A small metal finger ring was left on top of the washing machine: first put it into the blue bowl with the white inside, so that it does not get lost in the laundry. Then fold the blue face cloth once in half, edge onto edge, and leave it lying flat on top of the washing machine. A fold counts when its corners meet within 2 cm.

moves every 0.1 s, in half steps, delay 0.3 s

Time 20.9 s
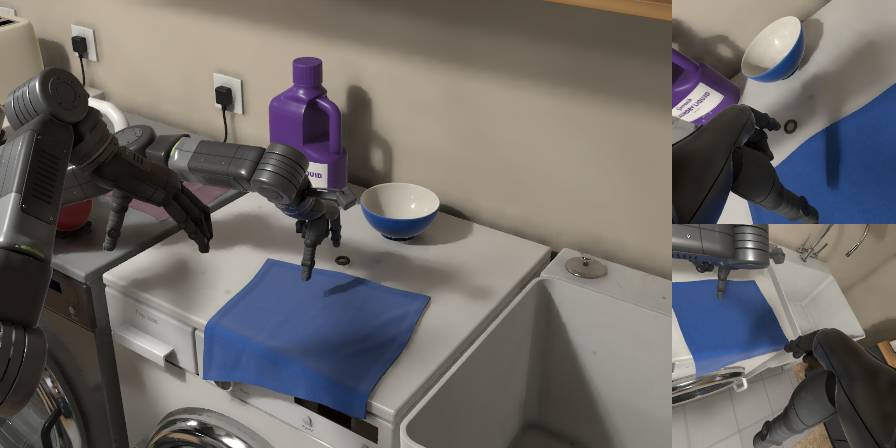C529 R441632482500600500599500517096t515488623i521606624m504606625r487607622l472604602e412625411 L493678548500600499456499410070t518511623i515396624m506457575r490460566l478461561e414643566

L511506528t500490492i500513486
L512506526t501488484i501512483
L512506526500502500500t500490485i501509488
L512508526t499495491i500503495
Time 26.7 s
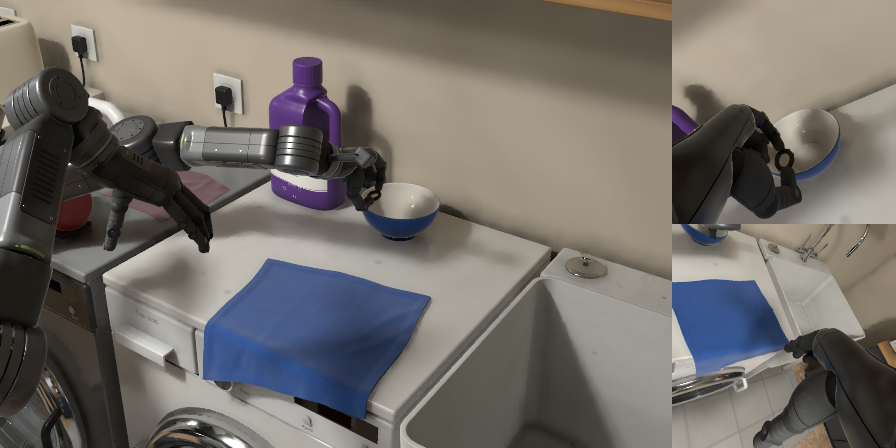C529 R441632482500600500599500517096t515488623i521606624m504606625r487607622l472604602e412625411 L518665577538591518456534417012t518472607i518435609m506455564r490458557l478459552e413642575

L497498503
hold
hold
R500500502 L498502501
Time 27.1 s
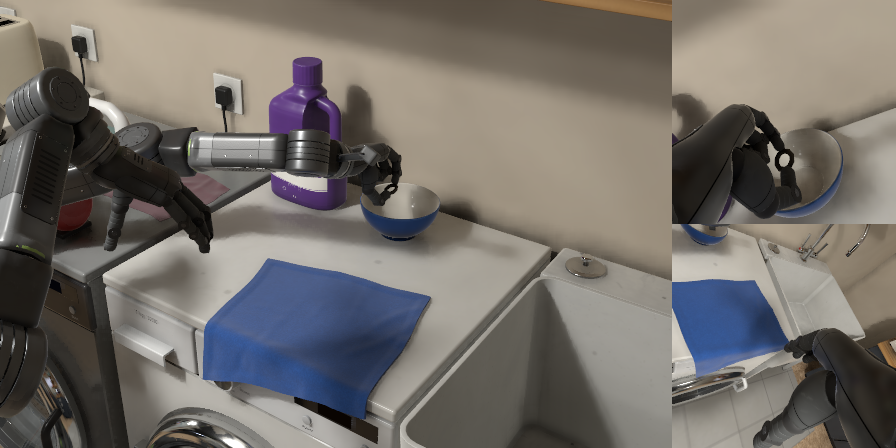C529 R441632482499600500599501517096t515488623i521606624m504606625r487607622l472604602e412625411 L524665583546587518456540420012t518472607i518435609m506455564r490458557l478459552e414645575

R500502502e499498498 L498504501e501504488
R498500501e496490493 Le499498481
R496496501e492486492 L494494500e496494476
R494494500e493488494 L494492500e496494474
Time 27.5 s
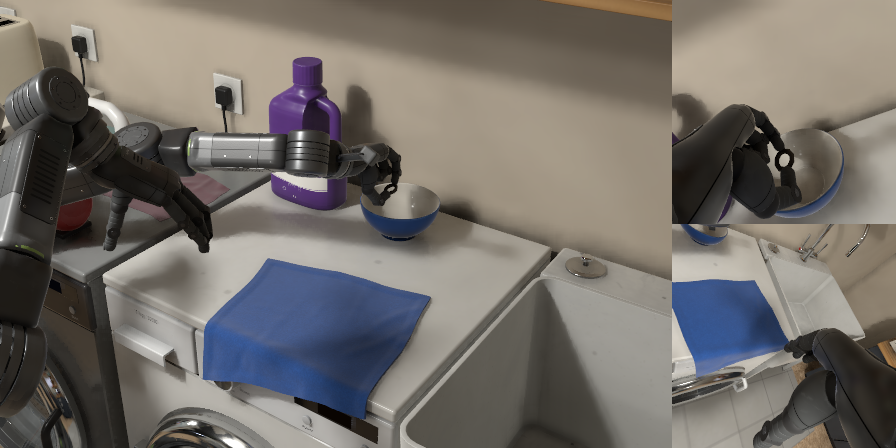C529 R441632482500600500599500517096t515488623i521606624m504606625r487607622l472604602e412625411 L524665583546587518456540419012t518472607i518435609m506455564r490458557l478459552e414645575

R498498501 Le499500481
hold
hold
L495496503
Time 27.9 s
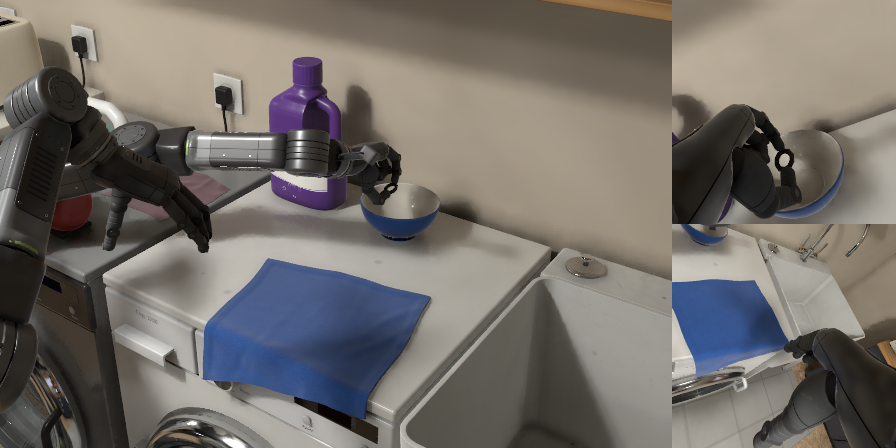C529 R441632482500600500599500517096t515488623i521606624m504606625r487607622l472604602e410622410 L524665583546587518457540419012t518472607i518435609m506455564r490458557l478459552e413643572

L493494502
hold
hold
hold
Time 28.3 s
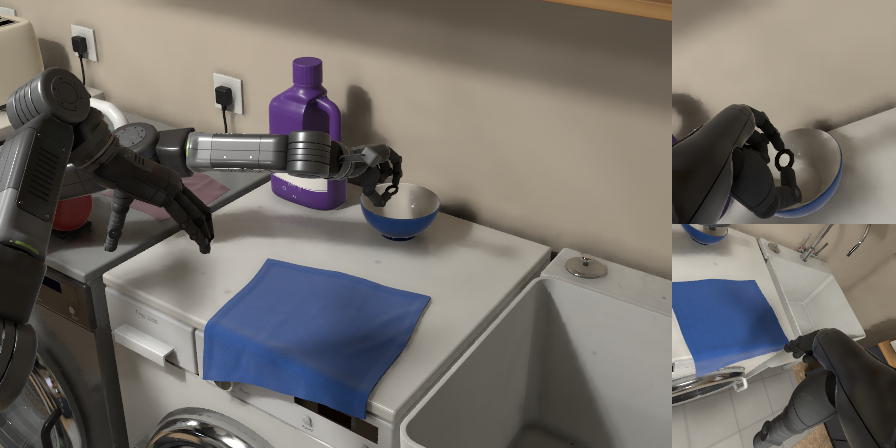C529 R441633482499600500599501517096t515488623i521606624m504606625r487607622l472604602e410622410 L525666583546587518456540419012t518472607i518435609m506455564r490458557l478459552e413644571

Le499490489
hold
Le497484487
hold
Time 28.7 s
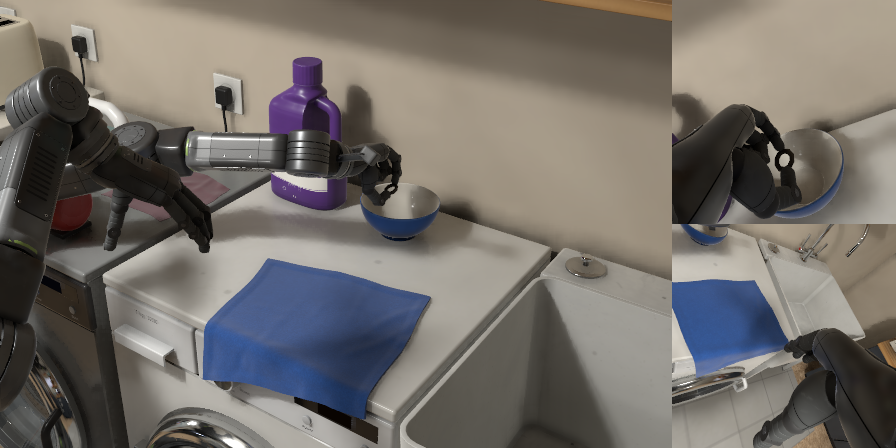C529 R441632482500600500599500517096t515488623i521606624m504606625r487607622l472604602e410622410 L524665583546587518456540419012t518472607i518435609m506455564r490458557l478459552e413643572

R498498501 L496496501e500488485
Le498490483
hold
Le500494485
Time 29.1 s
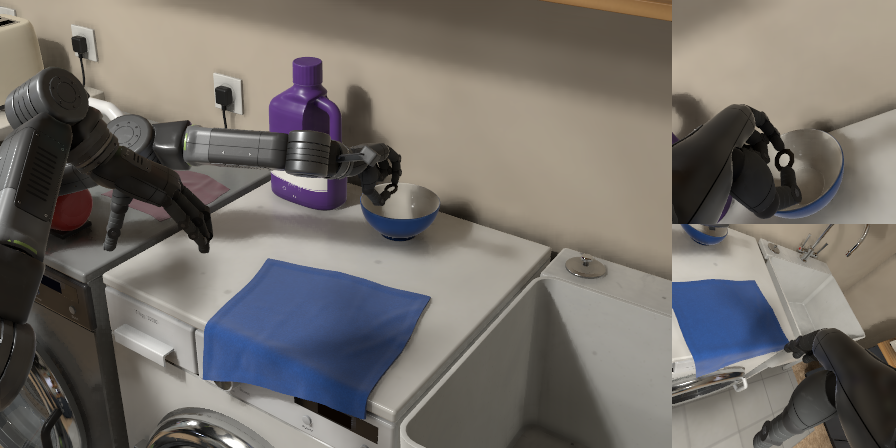C529 R441632482499600500599501517096t515488623i521606624m504606625r487607622l472604602e410622410 L524665583546587518456540419012t518472607i518435609m506455564r490458557l478459552e413640570

hold
hold
hold
hold
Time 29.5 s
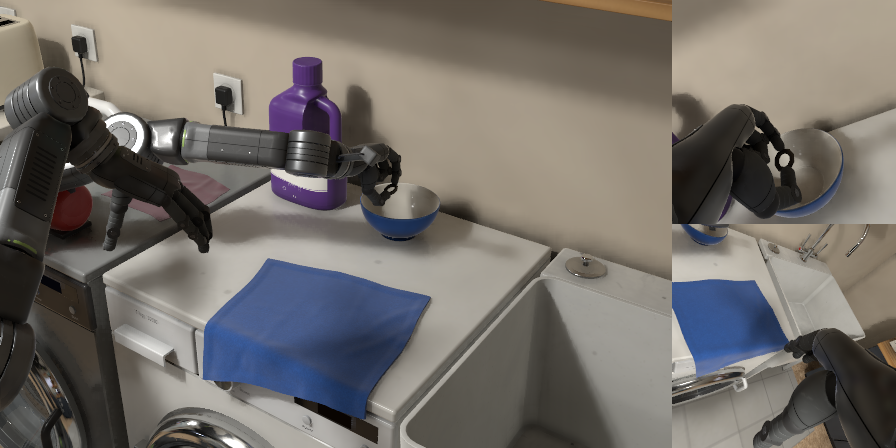C529 R441632482499600500599501517096t515488623i521606624m504606625r487607622l472604602e410622410 L524665583546587518456540420012t518472607i518435609m506455564r490458557l478459552e412637568

L503504511499504496500
L513512522498512493500
L523520531497518489500
L528524534495522488500e504534542
L524530527496518491500e507546531
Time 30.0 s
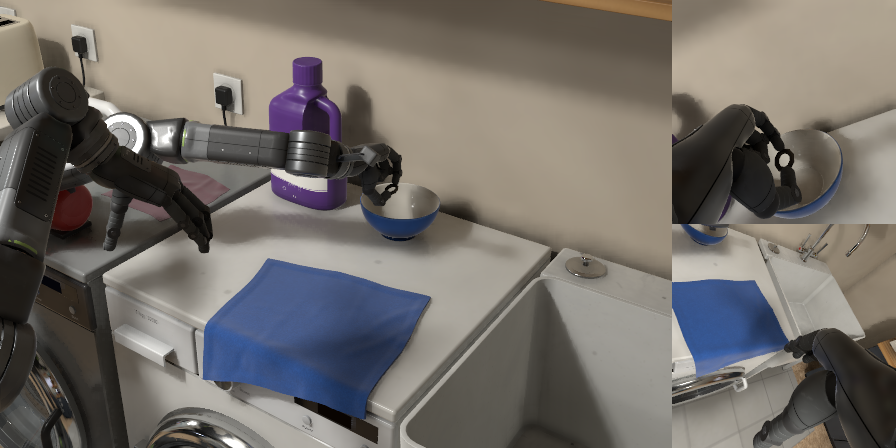C529 R441632482500600500599500517096t515488623i521606624m504606625r487607622l472604602e410622410 L525665584547586518456541420012t518472607i518435609m506455564r490458557l478459552e412637568

L515534522495512495500e508546518
L509536513497508497500e506540508
L505540512496506499500e508542502
L504542509496504499500
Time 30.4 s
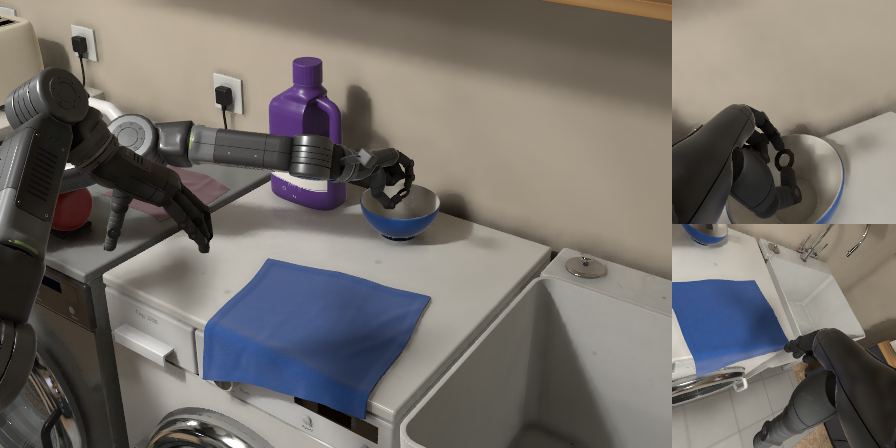C529 R441632483499600500599501517096t515488623i521606624m504606625r487607622l472604602e410622410 L531671589554583509448541425012t518472607i518435609m506455564r490458557l478459552e412642576

L502532509496502499500
L499520504498502500500
hold
hold
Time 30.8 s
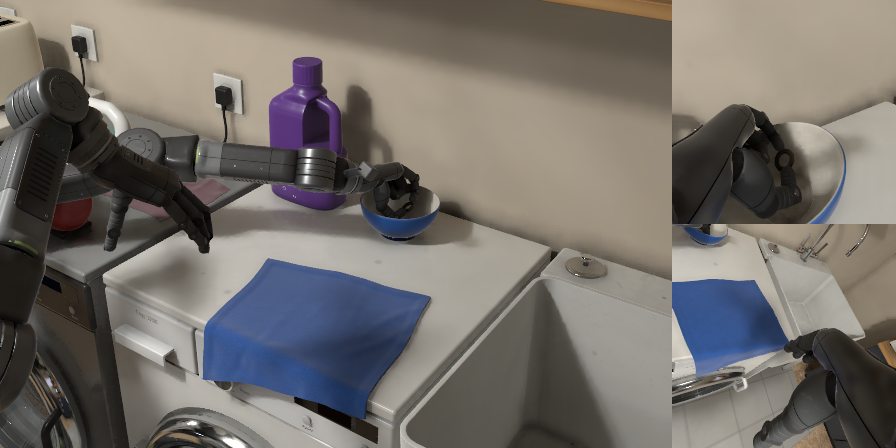C529 R441632482499600500599501517096t515488623i521606624m504606625r487607622l472604602e410622410 L534680591555583504445540426012t518472607i518435609m506455564r490458557l478459552e414649577

hold
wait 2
Lt500498499i501505498r500499500
Lt500499500i500502500r500499500
Lt500501500i500499500r500501500
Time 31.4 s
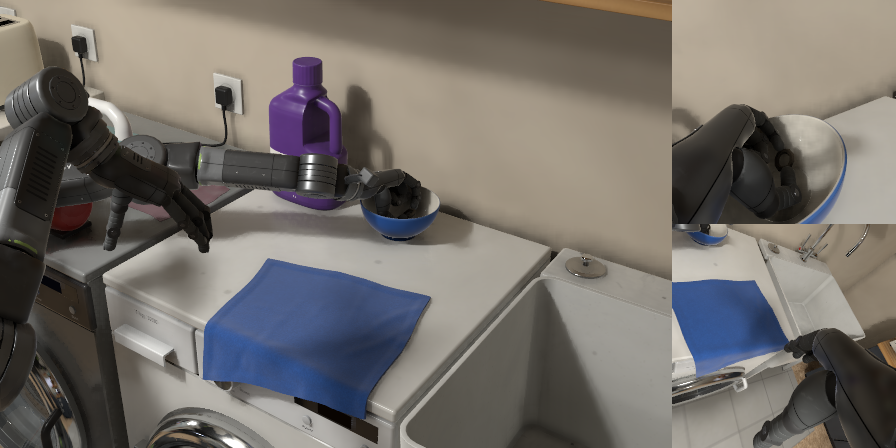C529 R441632483500600500599500517096t515488623i521606624m504606625r487607622l472604602e410622410 L534682592555583502445539426012t518472607i518435609m506455564r490458557l478459552e414652577

Lt500502500i500498500r500501500
Lt500503500i500497500
Lt499503500i499496500m500500501r500500501l500500501
Lt499504499i499495499m500501505r500500502l500501504
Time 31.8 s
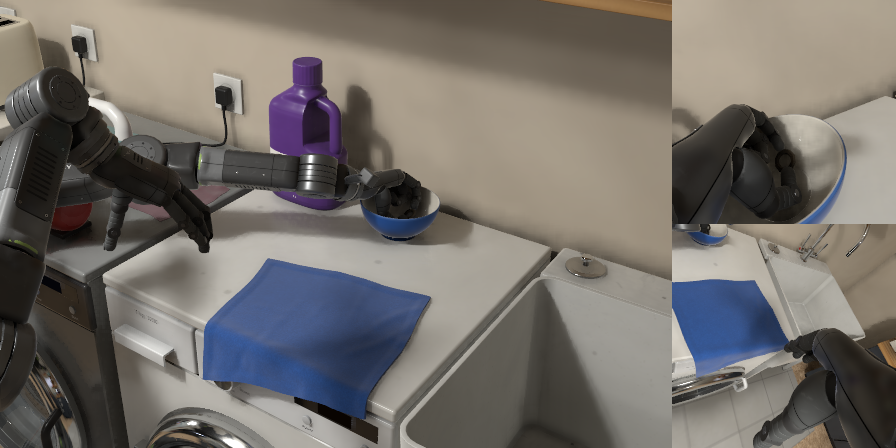C529 R441632483499600500599501517096t515488623i521606624m504606625r487607622l472604602e410622410 L534682592555583503445539426013t518473607i518435609m506455564r490458557l478459552e414652577

Lt499502500m500500506r500501506
Lm500500506l500500502
Lm500500505r500500503l501500502
L492494500m500501504r500500502
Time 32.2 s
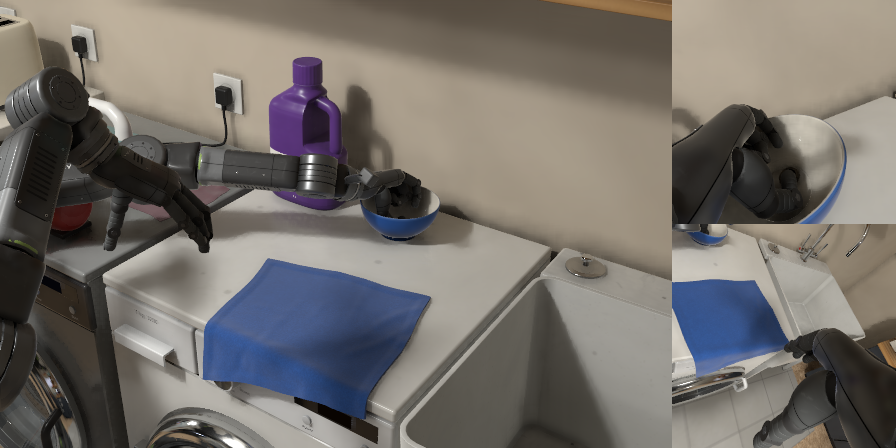C529 R441632483500600500599501517096t515488623i521606624m504606625r487607622l472604602e410622410 L534682592555583503445539427019t517477606i517430608m506456567r490459559l478460554e414652577

L489476495502496500500r500500502
L484454492504492499500l500500502
L479440484506488500500r500500502
L472436480507486504500
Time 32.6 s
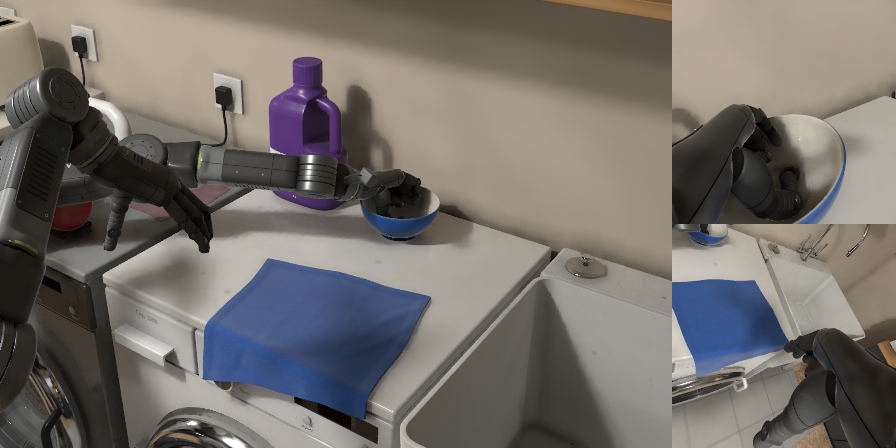C529 R441632482499600500599501517096t515488623i521606624m504606625r487607622l472604602e410622410 L534682592555583503445539426020t517477607i517429608m506456573r490460564l479460557e414651577

L461438465506482510500
L448446454502478515500l500501501
L438462435498478522500
L435480425495482526500
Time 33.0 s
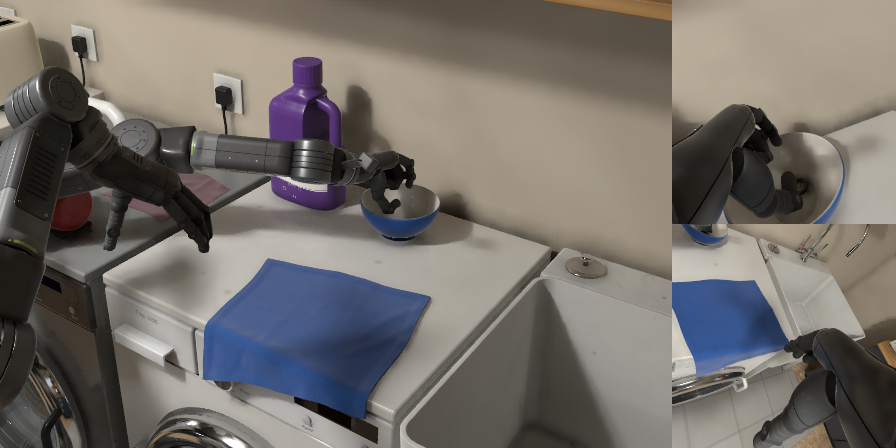C529 R441632483500600500599500517096t515488623i521606624m504606625r487607622l472604602e410622410 L530670588554584511451542424020t517477607i517429608m506457574r491460566l478460558e413644576

L434494421493486527500e503496466
L432500418491486529500e506510460
L436506421491488529500e508516453
L440508427491488527500e504512445
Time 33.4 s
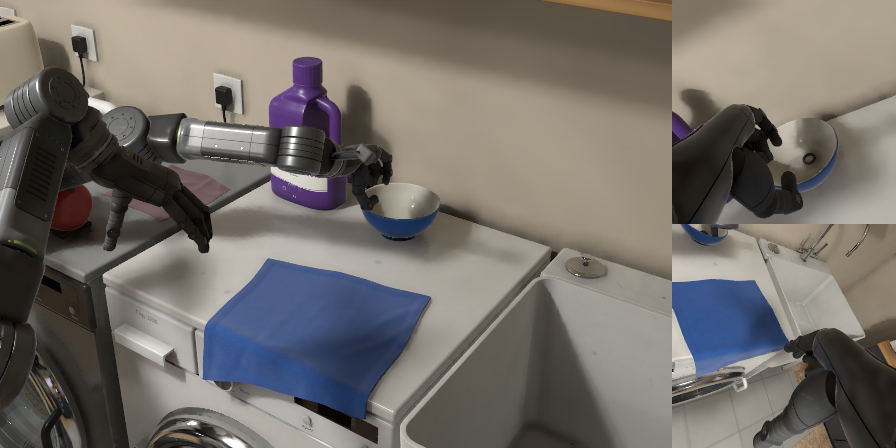C529 R441632482499600500599501517096t515488623i521606624m504606625r487607622l472604602e410622410 L518664575538591517457534417020t517477607i517429608m506457574r491460566l478461559e412636570

L449506441492490523500
L463502459494494515500
L478500480
L489500495499498504500
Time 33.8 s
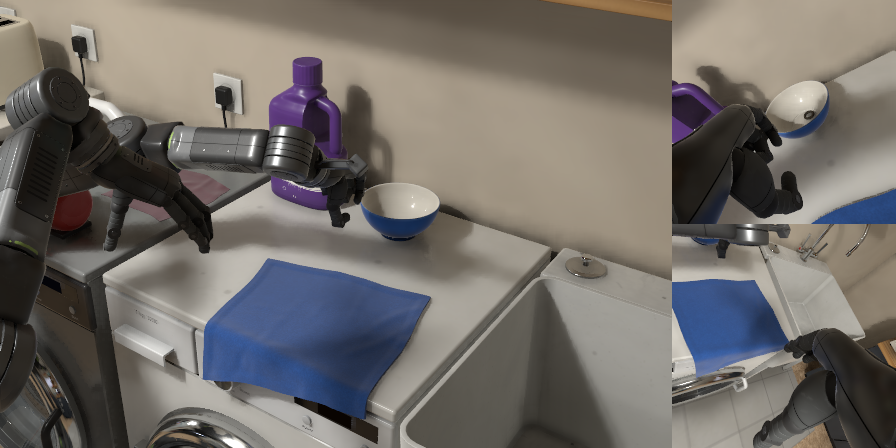C529 R441632482499600500599501517096t515488623i521606624m504606625r487607622l472604602e410622410 L505665559520597514459521411020t517477607i517429608m506457574r491460566l478461559e412637562

hold
hold
hold
Lt500501501i499499502
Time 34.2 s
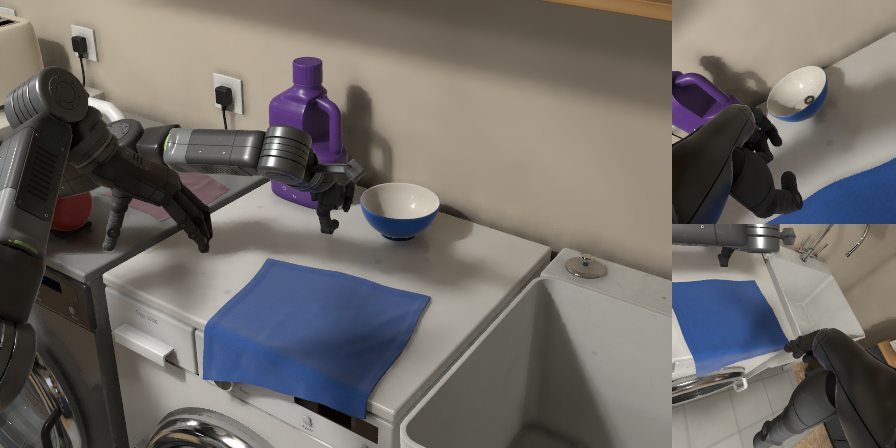C529 R441632483500600500599500517096t515488623i521606624m504606625r487607622l472604602e410622410 L501665555514598513460517410020t517477607i517429608m506457574r491460566l478461559e412637558

Lt501506508i498492510
Lt502518516i498480517
Lt499528516i499473514
Lt500528508i501478506
Lt498518500
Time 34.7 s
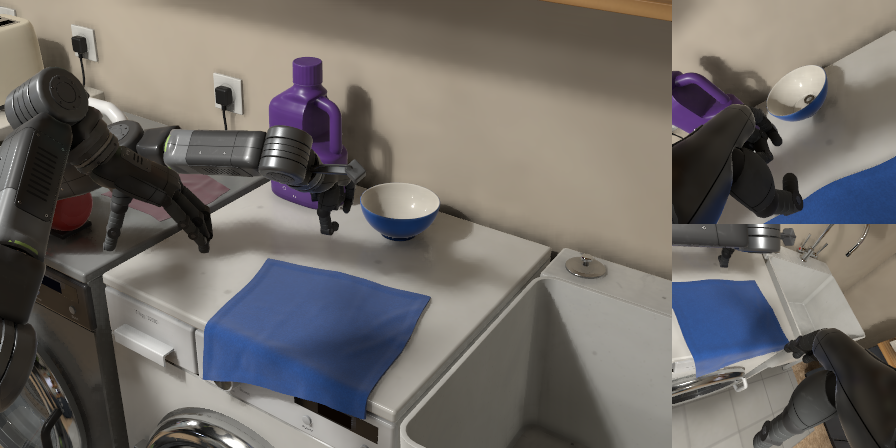C529 R441632482500600500599500517096t515488623i521606624m504606625r487607622l472604602e410622410 L501665555514598513460517410025t517480611i515424615m506457574r491460566l478461559e412637557

Lt498508498i500494498
Li500496499
hold
hold
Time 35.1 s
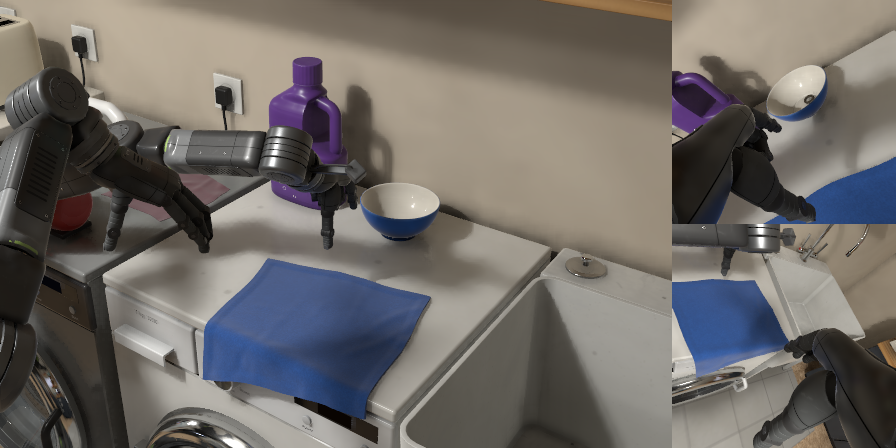C529 R441632482499600500599501517096t515488623i521606624m504606625r487607622l472604602e410622410 L501665555514598513460517410068t517510623i515398625m506457574r491460566l478461559e412637557

Ri499500500m500490500r500497501
Ri497500500m500466493r500476499l501488505
Ri495500500m501445471r501442481l505457504
Ri495500500m502450457r502439455l507437481
Rm502471461r502460450l506449455
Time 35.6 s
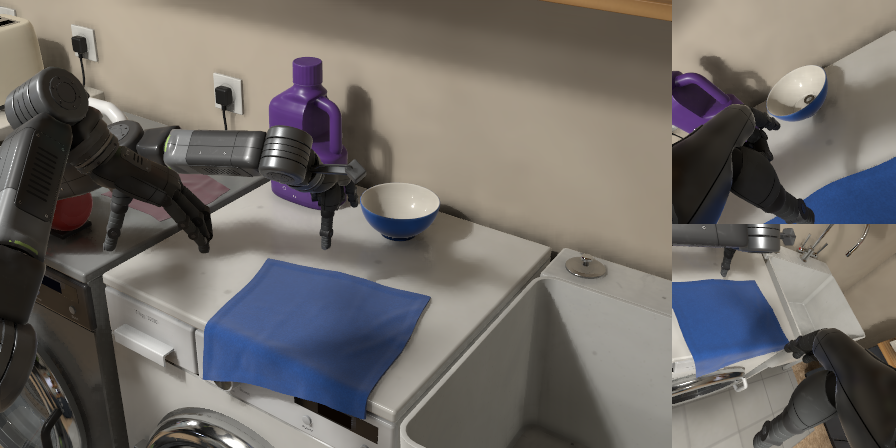C529 R441632482499600500599501517096t515488623i521606624m504605625r487606622l472604602e410622410 L501665555514598513460517410072t515512623i515394624m506457574r491460566l478461559e412637557

Rm501491479l502477457
Rm501498492r501499488l500497475
Rm500500494l500500494
Rt500501501i500494502r501501495l501500496 Lt500494502i500502501
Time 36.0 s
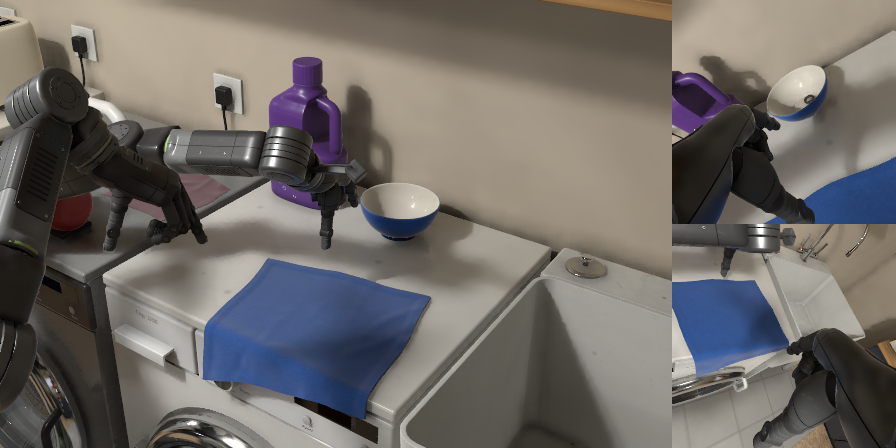C529 R441632482500600500599500517073t515488623i516605624m506545586r489541583l478541587e410622410 L501665555514598513460517410072t515512623i515394624m506457574r491460566l478461559e412637557

R510504502497496497500t500507502i500487502e499500498 Lt500488502i500507502
R526514503493490494500t500512501i500484501e495498495 Lt500484501i500511502
R545524503488484489500t500513501i500488500e501508494 Lt500489500i500512501
R561534503483480485500t500510500i500491499e511518499 Lt500492499i500507499
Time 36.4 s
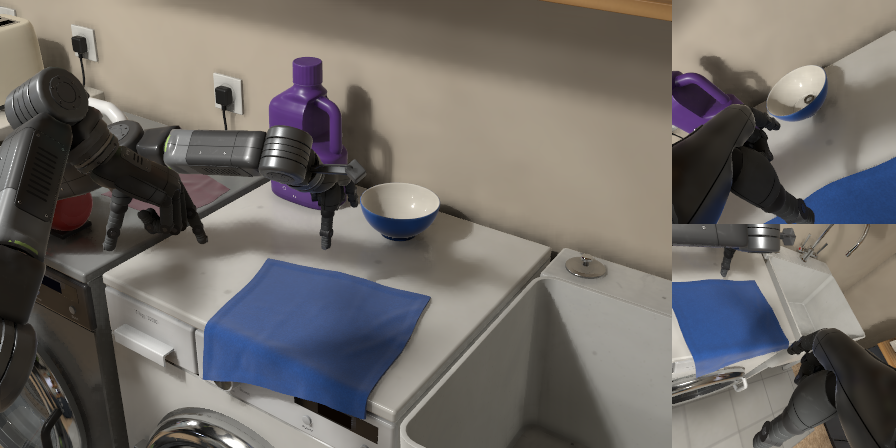C529 R441632482500600500599500517072t515488623i515604624m506544575r490540570l478538562e410622410 L501665555514598513460517410071t515511623i515394624m506457574r491460566l478461559e412637557

R573542504482478483500i500495500 Lt500491499
R577542505482476483500t500504498i500495500 Lt500493500i500505499
R577542505480474482500t500508499i500495500 Lt500494500i500509500
R573542504480474480500t500502500 Lt500494500i500507500
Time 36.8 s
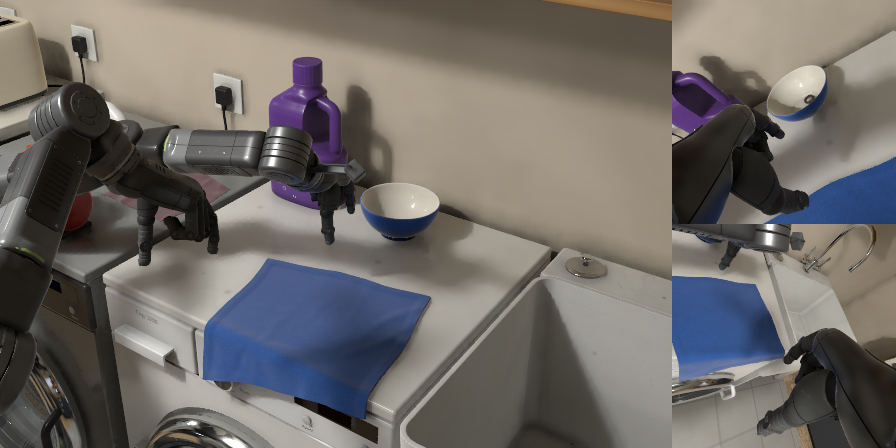C529 R450637482507599492596496527048t515502626i515587625m506544574r490540566l479539560e411623409 L501665555514598513460517410047t515496625i515410627m506457574r491460566l478461559e412637557

R574542502482474481500t501513500i501485499m500500498r500500498l500501498 L484498492497500497500t500501500i499500500
R576542503482474481500t500503500i500499500m500499500r499500500l500501500 L466500479495500497500t500499500i500502500
R578544503480476482500t500504500m500500501 L450500471491500496500t501491499i501512499m500500499r500500499l501500499
R575544505480476482500m500500501r500500501l500500501 L440502462489500495500t500501500i500500499m500500501r499500500l501500500
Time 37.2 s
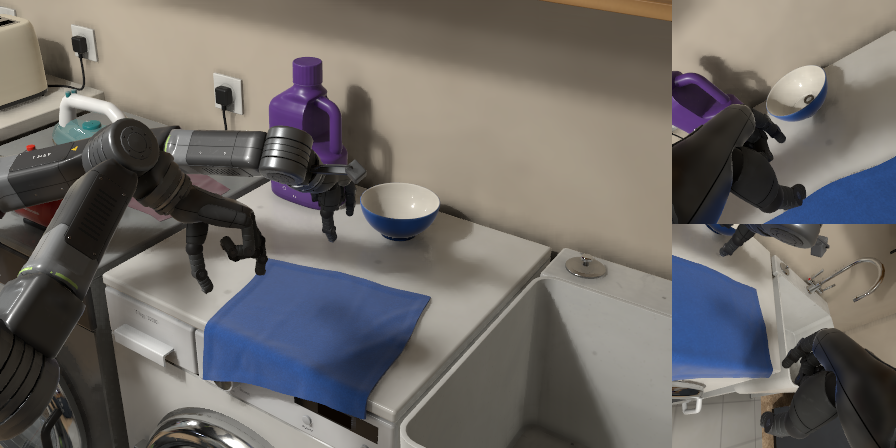C529 R468647483521596480589490545039t515508624i515581625m506544574r490540566l479539560e415630410 L501665555514598513460517410035t515487624i515418626m506457574r491460566l478461559e412637557

R575544507482474481500 L434504458489500495500t500501500i500499500
R570542510482474481500 L435504456489500495500i499495500m500500501
R565542519482474483500e518520519 L435504454487500495500e490488530
R562542532482472483500e515498529 L435504454487500495500i500501500e486472523
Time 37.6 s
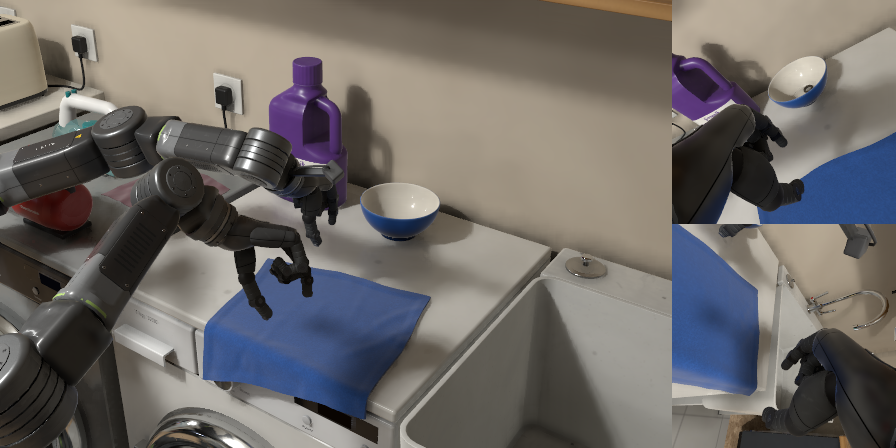C529 R485656482536589472578488562034t515513624i515579625m506543574r490540566l479540559e418636411 L493666549517598508461514409027t515482624i516424625m506457574r490460566l479461559e411635569

R556542547481472485500e507456543 L435502456489500495500e484462514
R550542556481472487500e500422564 L435504456489500495500e483460508
R542538560481472487500e499410584 L437502457489500495500e479458503
R540538562483472487500e499422599 L437504457488500497500e484468500
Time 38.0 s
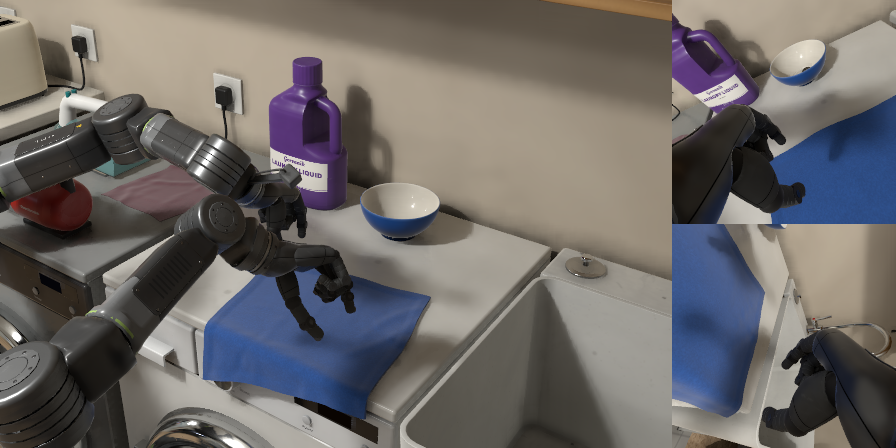C529 R500665486551580469563489577034t515513624i515580625m506544574r490540566l479539559e421639414 L480667539522597500461509408034t515486624i515419625m506457575r490460566l479461559e409632577

R532528554486478490500e498442595 L445502463488500497500e490480498
R523520539489486493500e499464576 L459504473492500498500e491486496
R511508521495492495500e499482545 L477500484496500499500e495490497
Le499496496
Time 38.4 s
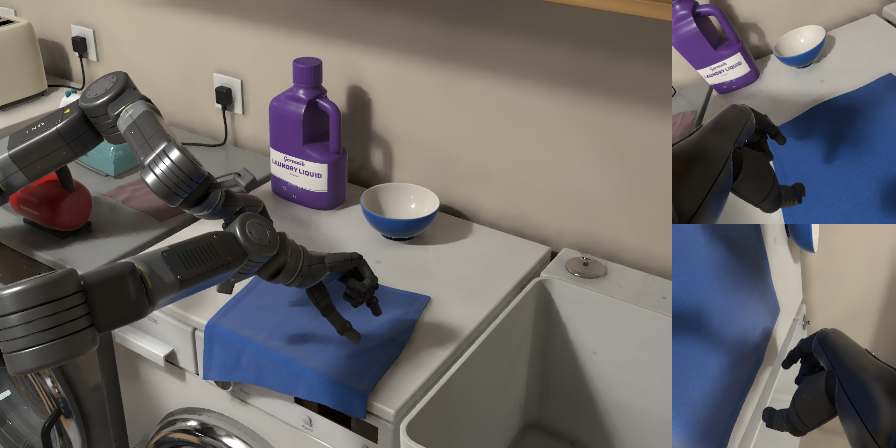C529 R511674497564570470545497589034t515513624i515580625m506544574r490540566l479539559e422623430 L467668530526596492461503408033t515487624i515420625m506457575r490460566l479461559e405623578

R498496501 L496498499
hold
R498498501
hold
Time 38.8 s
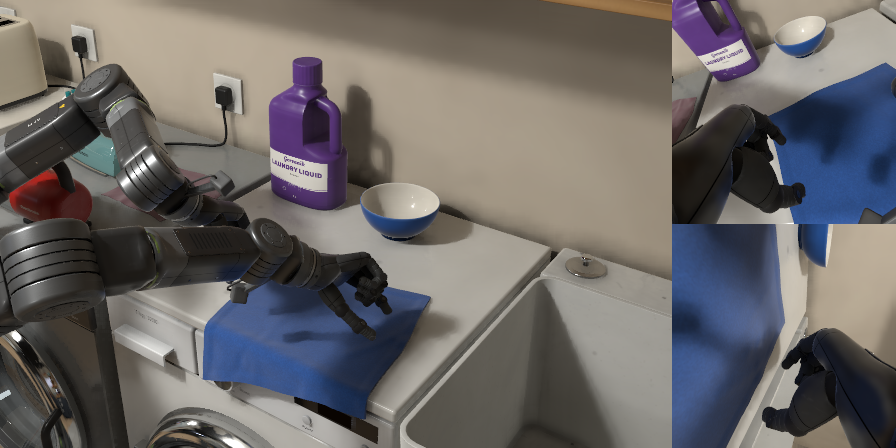C529 R514677502569566471539500592034t515513624i515580625m506544574r490540566l479539559e421618441 L462668525528595489461500408033t515487624i515420625m506457575r490460566l479461559e404621578

hold
R496494501 L500496502
hold
R495494503
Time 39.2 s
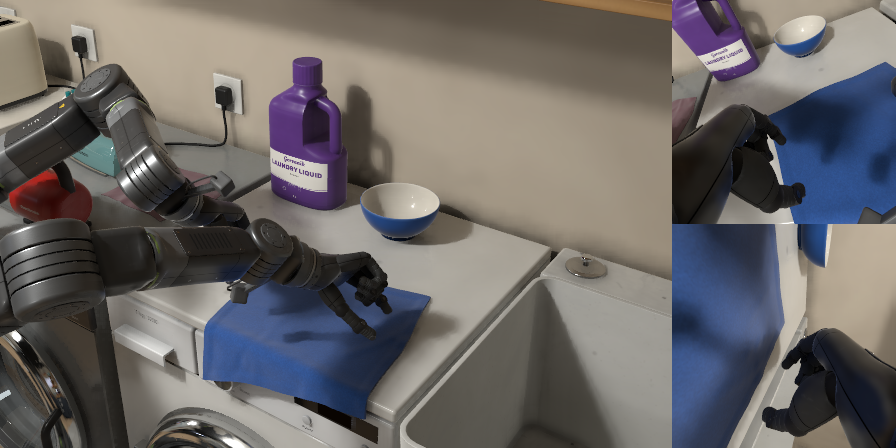C529 R515677502569567471539500592034t515513624i515580625m506544574r490540566l479539559e421618441 L462669525527596489461500408033t515487624i515420625m506457575r490460566l479461559e404621578

hold
hold
hold
R498500500
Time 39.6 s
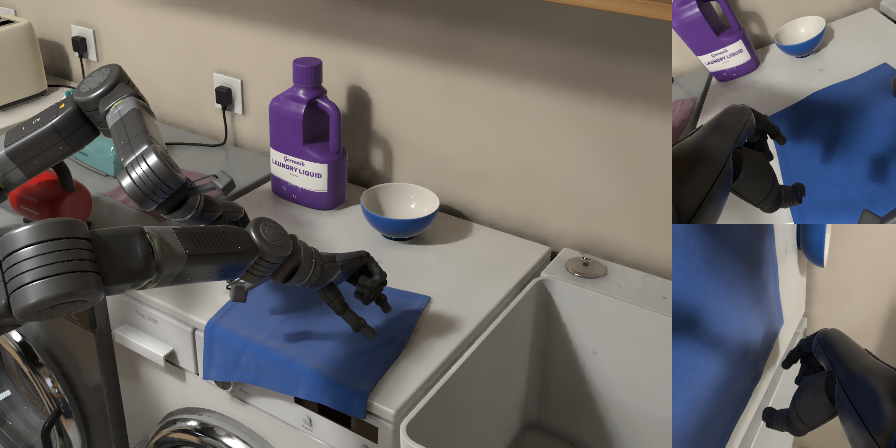C529 R514677502569567471539500592034t515513624i515580625m506544574r490540566l479539559e421617441 L462668526527596489461500408033t515487624i515420625m506457575r490460566l479461559e404621578

R498502500 L498500501
R498502500e502498507 Le499494498
R498500501e501492511 L500502502e497486497
R498496501500500500500e503488513 L498498500e495480495
Re503490513 Le495480495
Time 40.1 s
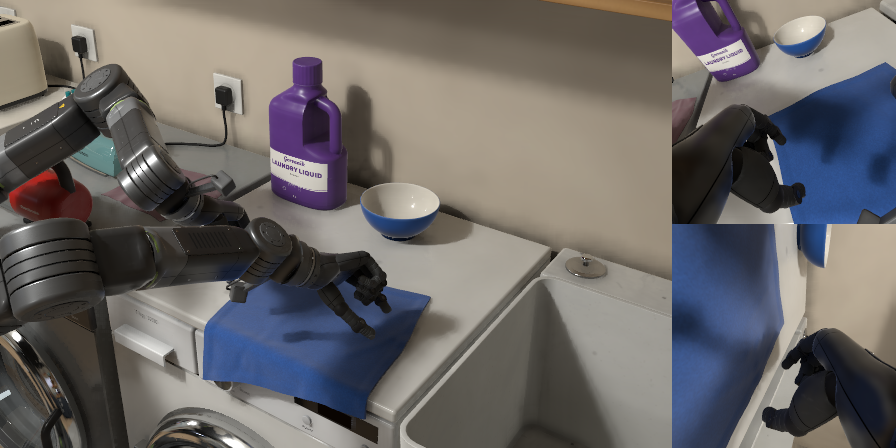C529 R514677503569567471539500592034t515513624i515580625m506544574r490540566l479539559e421617441 L462669526527596489461500408033t515487624i515420625m506457575r490460566l479461559e404621578

Re503490513 Le493478494
Re503492513 Le493480494
R498498501e501490513 L500498502e493478494
R496498501e499492510 L498498501e495482495
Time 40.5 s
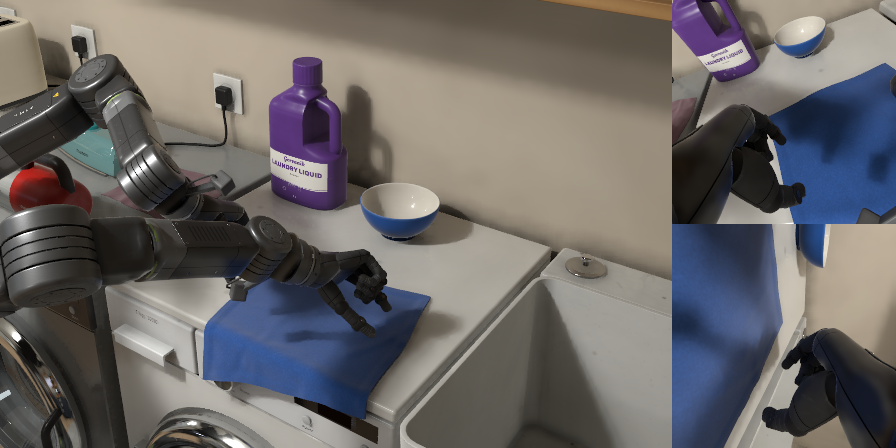C529 R514677503569567471539500592034t515513624i515580625m506544574r490540566l479539559e421614442 L462668525527596489461500408033t515487624i515420625m506457575r490460566l479461559e402616577

Re500494508 Le495484495
R498496501 L496496501
R498496501e500498506 Le499494498
hold
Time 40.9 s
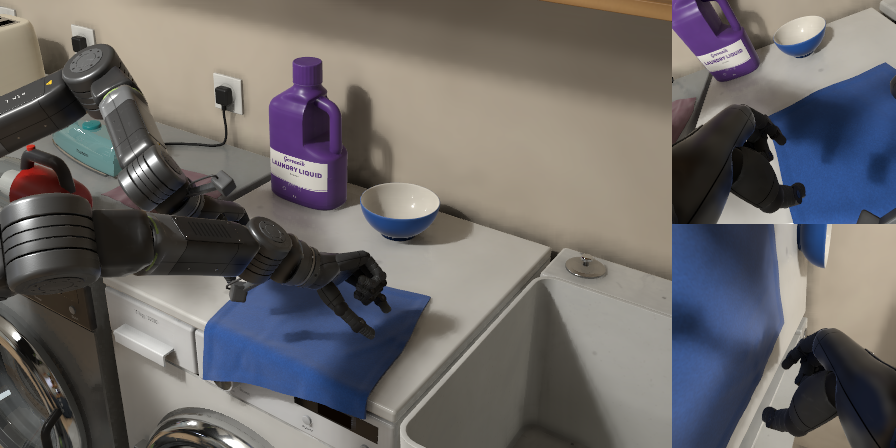C529 R514677503569567471539500592034t515513624i515580625m506544574r490540566l479539559e421612444 L462668525527596489461500408033t515487624i515420625m506457575r490460566l479461559e401612576

hold
hold
hold
hold
